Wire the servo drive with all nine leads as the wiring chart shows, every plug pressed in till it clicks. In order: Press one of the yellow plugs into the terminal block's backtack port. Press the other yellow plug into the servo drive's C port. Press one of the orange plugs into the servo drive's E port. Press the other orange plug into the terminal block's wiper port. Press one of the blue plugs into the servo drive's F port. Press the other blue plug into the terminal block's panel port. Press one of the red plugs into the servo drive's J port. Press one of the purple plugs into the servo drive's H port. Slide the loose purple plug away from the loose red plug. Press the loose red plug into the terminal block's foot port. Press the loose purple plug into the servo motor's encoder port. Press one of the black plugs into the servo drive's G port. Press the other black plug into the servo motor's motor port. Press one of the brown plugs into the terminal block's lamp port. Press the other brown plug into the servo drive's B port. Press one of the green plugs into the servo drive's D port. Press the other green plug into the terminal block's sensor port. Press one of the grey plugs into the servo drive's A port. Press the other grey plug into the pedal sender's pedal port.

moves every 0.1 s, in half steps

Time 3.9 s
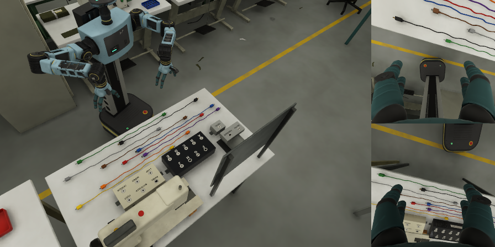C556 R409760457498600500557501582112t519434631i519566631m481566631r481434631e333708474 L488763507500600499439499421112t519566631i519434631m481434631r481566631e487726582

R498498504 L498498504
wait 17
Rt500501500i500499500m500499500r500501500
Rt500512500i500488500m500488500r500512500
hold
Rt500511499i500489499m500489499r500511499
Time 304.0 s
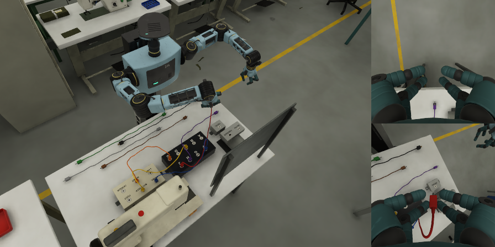C556 R552742447521589541593469520020t519481609i519518608m481513629r481487629e465715417 L627782532517598511557500418024t519520609i519480609m481480631r481520631e573731589

R477432425463474489500
R476438423462474491500
R476442420462474491500
R473446417462474491500
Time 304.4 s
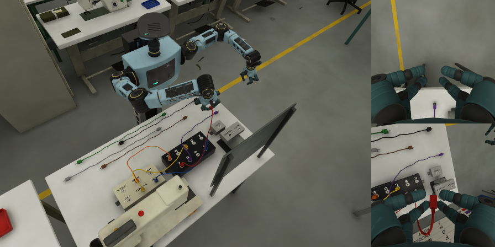C556 R548732434521594525587470540020t519481609i519518608m481513629r481487629e464708419 L626782532517598511557500418024t519520609i519480609m481480631r481520631e573731589

R468450412462474491500e481464507
R465454411462474491500
R458460410462474491500
R454466410462474491500
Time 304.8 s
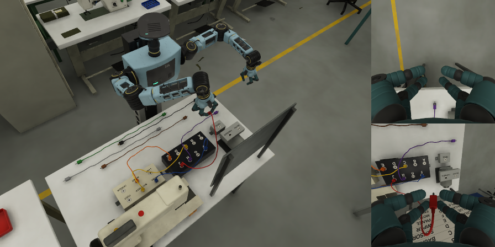C556 R543725419524597508578476558020t519481609i519518608m481513629r481487629e459704419 L626782532517598511557500418024t519520609i519480609m481480631r481520631e573731589

R448472409464474492500
R442480411467478491500
R439486414472480494500e438500473
R432490413477484493500
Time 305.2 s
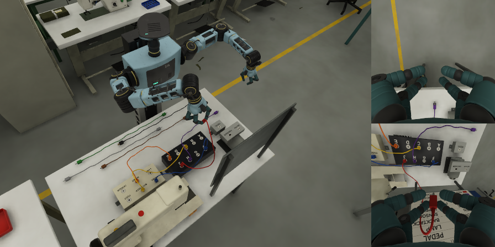C556 R534722404528596494569484571020t519481609i519518608m481513629r481487629e450703415 L626782532517598511557500418024t519520609i519480609m481480631r481520631e573731589

R427492411480486495500
R421492405480488495500
R414492405482488496500e430512480
R414492411484490497500
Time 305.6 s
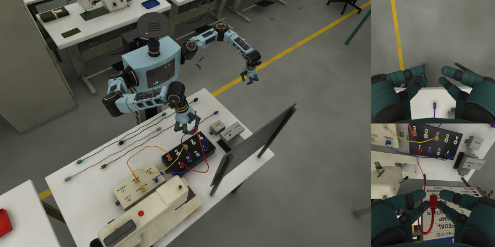C556 R522720388532594486562490577020t519481609i519518608m481513629r481487629e438705411 L626782532517598511557500418024t519520609i519480609m481480631r481520631e573731589

R416494419484490497500
R429496436487492499500
R446498450490494498500
R465498470494496499500
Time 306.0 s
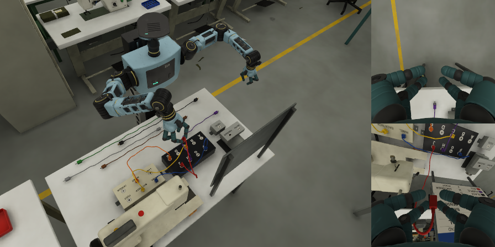C556 R511720377534592482559494581020t519481609i519518608m481513629r481487629e428707409 L626782532517598511557500418024t519520609i519480609m481480631r481520631e573731589

hold
hold
hold
hold
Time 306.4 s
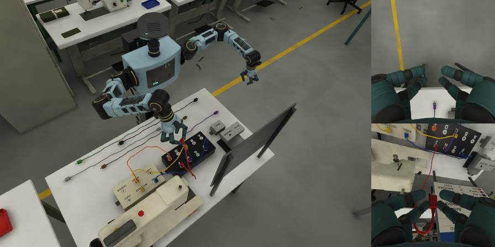C556 R510720376534592481558495581020t519481609i519518608m481513629r481487629e427708409 L626782532517598511557500418024t519520609i519480609m481480631r481520631e573731589

hold
hold
hold
hold
R483502503
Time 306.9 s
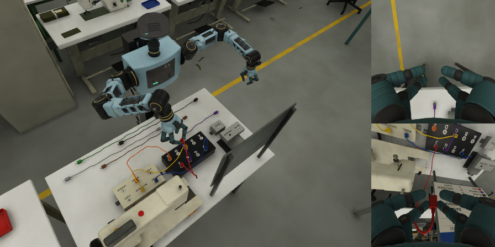C556 R510720376534592481558495581020t519481609i519518608m481513629r481487629e427708409 L626782532517598511557500418024t519520609i519480609m481480631r481520631e573731589

R464506505498500499500
R439514507496498498500
R417518508
R398524505496498498500e406530507
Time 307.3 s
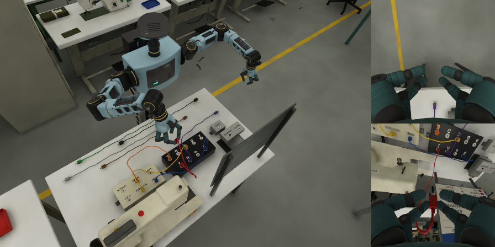C556 R502721377535591479558496582020t519481609i519518608m481513629r481487629e418711408 L627782532517598511557500418024t519520609i519480609m481480631r481520631e573731589

R389530501496496500500
R389534497496496500500
R393538492496496500500
R400542482496496500500
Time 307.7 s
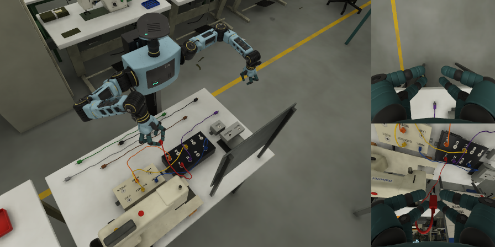C556 R485727377536590477556499583020t519481609i519518608m481513629r481487629e401717411 L626782532517598511557500418024t519520609i519480609m481480631r481520631e574731589

R406546474496496500500
R409548464496496500500
R411550458
R409554453496498500500
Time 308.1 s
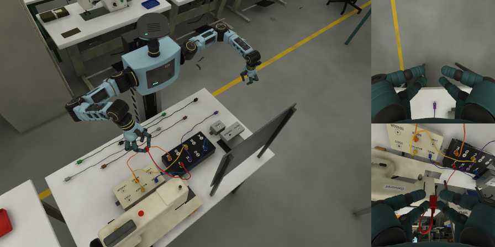C556 R470735371537590476554500584020t519481609i519518608m481513629r481487629e390725416 L626782532517598511557500418024t519520609i519480609m481480631r481520631e574731588

R410558451496498500500
R410562447494496499500
R414564447
R421568448494498499500
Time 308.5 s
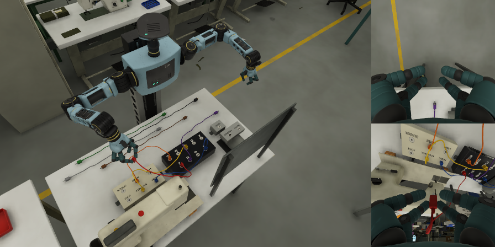C556 R455745363538589474552502585020t519481609i519518608m481513629r481487629e381731422 L626782532517598511557500418024t519520609i519480609m481480631r481520631e574731588

R427572453496498500500
R438576458496498500500
R449578463496498500500
R461582464
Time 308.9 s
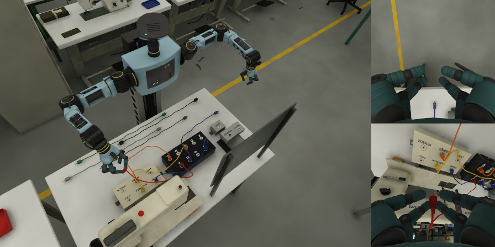C556 R445757355539588473551504586020t519481609i519518608m481510628r481490628e376734426 L626782532517598511557500418024t519520609i519480609m481480631r481520631e574731588

R471586462
R480594458
R486600454
R495604454
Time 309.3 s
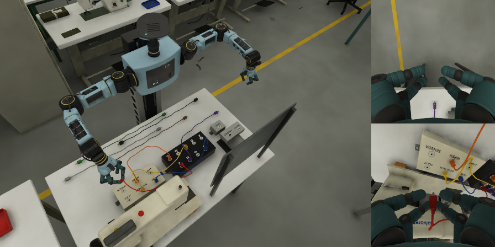C556 R441773348539588473551504586020t519481609i519518608m481510628r481490628e376735426 L626782532517598511557500418024t519520609i519480609m481480631r481520631e574731588

R502608457
R514606460
R521604464
R520598472e534506470
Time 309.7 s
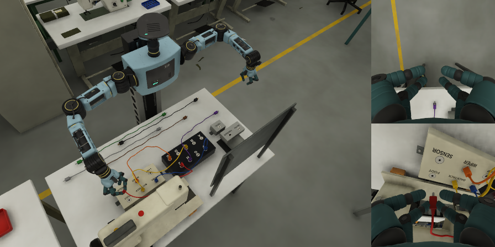C556 R442790340539588473551504586020t519481609i519518608m481510628r481490628e381736422 L626782532517598511557500418024t519520609i519480609m481480631r481520631e574731588

R516590481
R509574491
R504556500
R501534503
